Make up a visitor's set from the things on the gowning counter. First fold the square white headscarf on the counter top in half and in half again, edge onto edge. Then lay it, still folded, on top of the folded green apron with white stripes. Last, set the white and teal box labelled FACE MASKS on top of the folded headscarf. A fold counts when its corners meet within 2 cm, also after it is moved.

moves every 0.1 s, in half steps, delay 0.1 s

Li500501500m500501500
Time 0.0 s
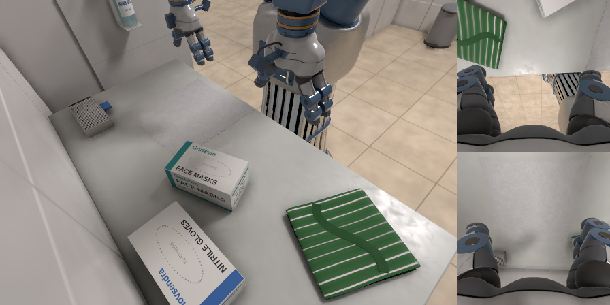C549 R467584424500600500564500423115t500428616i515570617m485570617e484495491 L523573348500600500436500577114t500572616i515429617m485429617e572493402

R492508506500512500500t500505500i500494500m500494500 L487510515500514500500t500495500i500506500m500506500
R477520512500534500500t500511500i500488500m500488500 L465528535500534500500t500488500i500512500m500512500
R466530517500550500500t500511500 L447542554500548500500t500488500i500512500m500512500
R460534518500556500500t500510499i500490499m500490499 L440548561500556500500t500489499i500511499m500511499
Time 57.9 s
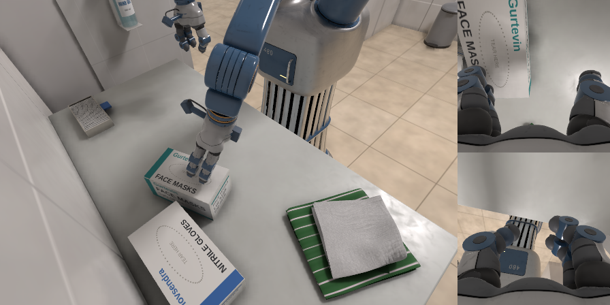C549 R468589440505600496426507567035t500470616i515528618m485528617e501484490 L484607345475596512544500590114t500572616i515429617m485429617e533536406

hold
L488502497495500504500
L464506494489500509500
L442510488482500514500
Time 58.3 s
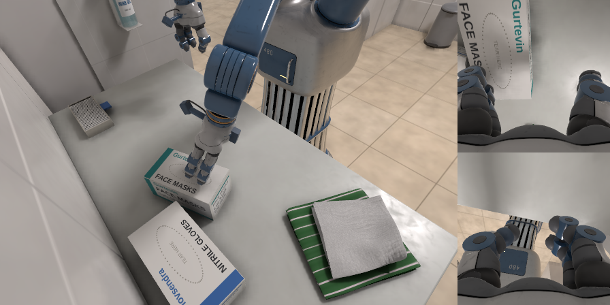C549 R468589440505600496426507567035t500470616i515528618m485528617e501484490 L482608345473596510544504590114t500572616i515429617m485429617e533536406

L432514484479498518500
L432516484478498520500
L439518485480498520500
L457524491486500513500
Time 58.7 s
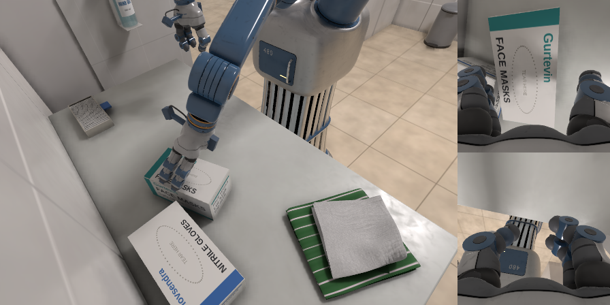C549 R468589440505600496426507567035t500470616i515528618m485528617e501484490 L468611341461592495542522588114t500572616i515429617m485429617e531541407

L478532494494500507500
L492534497
L500532500
L504520505500500500500
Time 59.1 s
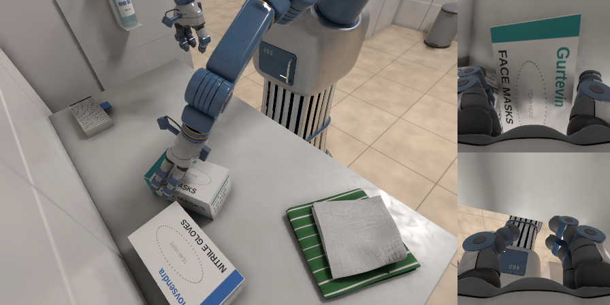C549 R468589440505600496426507567035t500470616i515528618m485528617e500484490 L464618340457590492540528587114t500572616i515429617m485429617e532550406

L509506511503502497500
L518496521508504494500
L526494530512504493500m499502501
L530492535514506492500m499503501
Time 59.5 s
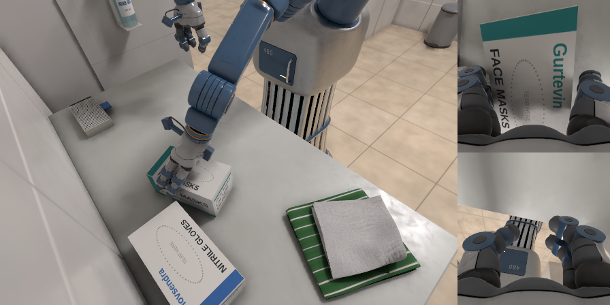C549 R468589440505600496426507567035t500470616i515528618m485528617e500484490 L466619343459591496543523587114t500572616i515429617m485427617e531548407

L532490538516506491500
L530490535514506492500m499504501
L527492527512506493500
L520494522510504493500m500502501
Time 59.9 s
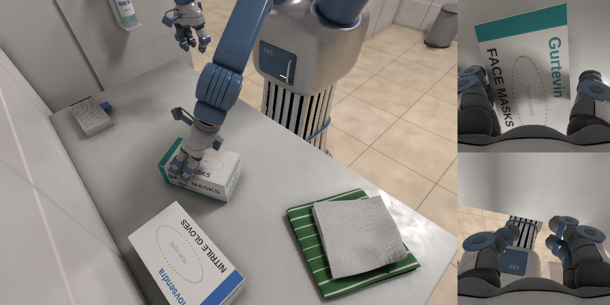C549 R468589440505600496426507567035t500470616i515528618m485528617e500484490 L473617351465593507548512587114t500572616i515429617m484430617e528541410

L513496514507502497500
L510492507505502496500
L508480499502502495500
L511470491501500493500
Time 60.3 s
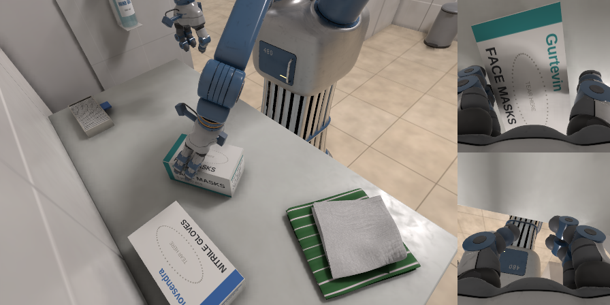C549 R468589440505600496426507567035t500470616i515528618m485528617e500484490 L475616353468594512550506586114t500572616i515429617m485430618e528538410

L518466486502498490500m500499500
L524470481502496490500
L528478479501494493500
L524488485500494496500
